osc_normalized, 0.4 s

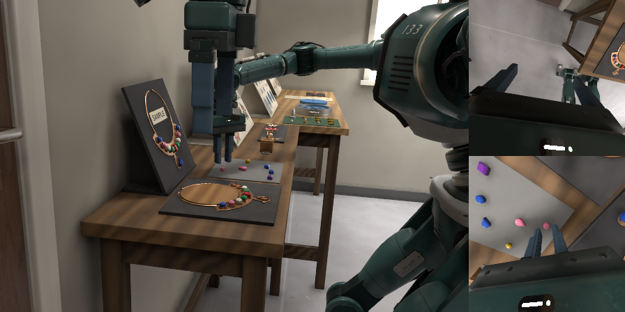R 510 -157 40, -1 0 -100, 73 69 0, 22. L 412 435 263, 0 0 -100, 0 -100 0, 110. Base. Camera 309 927 349, 15 -95 -26, -99 -17 4

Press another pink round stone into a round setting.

[-0.008, -0.001, -0.107, 0.000, 0.000, 0.000, 0.61, 0.000, 0.000, 0.000, 0.000, 0.000, 0.000, -1.00, 0.000, 0.000, 0.000]
